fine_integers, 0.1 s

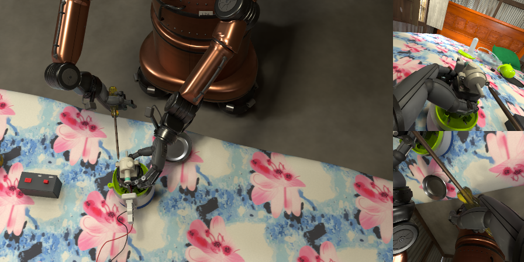R 580 -57 164, -37 91 -19, 8 -18 -98, 0, tips 26 44 97, 17 33 55, 5 33 55, -8 28 50. L 773 -6 138, 55 -76 -34, -81 -59 0, 56, tips 12 -4 105, 18 -72 106, 3 -72 105, -11 -76 102. Camera 1172 264 1273, -44 -11 -89, -25 97 1
57998,-5674,16420,-17394,-3466,2769,0,2568,4414,9705,1702,3334,5463,483,3301,5463,-789,2817,4989,77277,-558,13772,19797,-10099,13852,5592,1182,-355,10474,1792,-7176,10553,325,-7237,10526,-1064,-7644,10196

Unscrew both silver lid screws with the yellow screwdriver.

58039,-5799,16399,-17412,-3480,2748,0,2579,4515,9667,1732,3558,4859,495,3546,4867,-819,3229,4792,77261,-574,13772,19790,-10105,13851,4084,1190,-3639,9974,1745,-5074,10261,364,-6094,10366,-1050,-7144,10246
